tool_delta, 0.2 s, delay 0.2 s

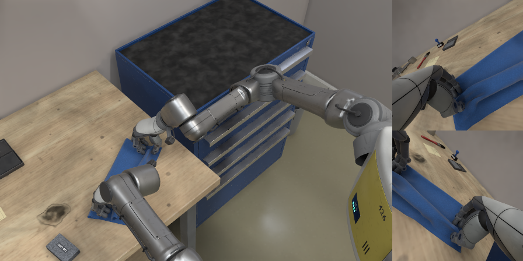R -147 1048 819, 1 100 0, -97 1 25, 19, tips 16 33 134, 25 66 135, 6 69 135, -11 66 131. L -228 1047 603, 0 100 0, 97 0 -25, 20, tips 16 -33 134, 25 -71 135, 6 -68 135, -11 -69 131. Camera 1964, 1 76 65, 100 -1 0

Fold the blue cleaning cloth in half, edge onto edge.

R501495501500500500519t498488500i501512501m500506501r500509500 L500505500500500500512t499506500i500492500m500494500r500494500
